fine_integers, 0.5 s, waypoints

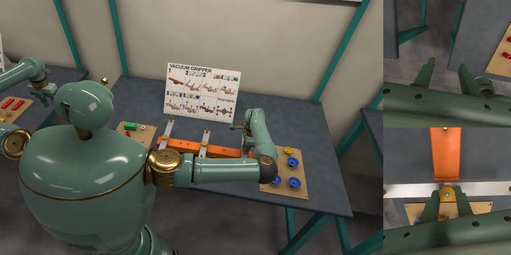R 410 -533 113, 0 0 -100, 98 18 0, 28. L 390 402 242, 0 0 -100, -1 -100 0, 45. Base. Camera -360 -377 1019, 69 10 -72, 17 -99 3
40959,-53301,11319,-20050,-24172,-51,2836,39031,40246,24249,31387,-189,55,4468,0,0,0

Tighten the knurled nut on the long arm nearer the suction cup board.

40969,-53431,11269,-30163,-8808,-46,1848,39054,40211,24246,31395,-191,47,4468,-10,-5,1
